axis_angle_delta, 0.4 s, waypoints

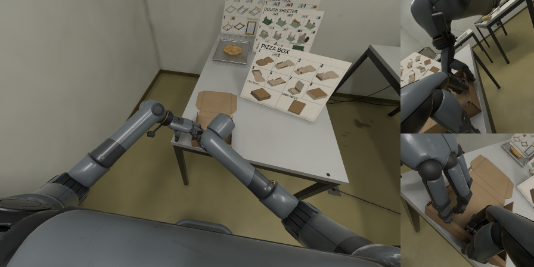R 487 4 743, -29 0 -96, 96 1 -29, 10, tips 16 40 122, 25 66 123, 6 66 123, -14 66 121. L 496 121 770, 2 -17 -99, -11 98 -17, 96, tips 17 13 122, 29 -102 125, 6 -107 125, -18 -107 121. Base. Camera 120 10 1362, 57 9 -82, 15 -99 0

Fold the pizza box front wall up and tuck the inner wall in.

right position: 0.1 0.0 -0.1; rotation: -0.56 0.60 -0.58 0.2; gripper: 0.0; thumb: 0.0 0.3 -0.1; index: 0.0 -0.1 0.0; middle: 0.0 -0.5 -0.1; ring: 0.0 -0.1 0.0
left position: 0.0 0.3 -0.4; rotation: 0.97 0.09 0.21 1.8; thumb: 0.0 0.0 0.0; index: 0.0 0.6 0.2; ring: 0.0 0.0 0.0
base: 0.0 0.0 0.0
